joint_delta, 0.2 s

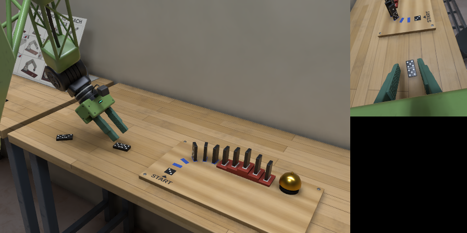R joints -5 57 95 -46 62 -27, 848 -89 45, -28 -65 -70, -92 39 0, 42. Torso joints 687. Base. Camera -56 -223 579, 89 -2 -46, -1 -100 2

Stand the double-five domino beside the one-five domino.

R500500499503499501500 B500500500
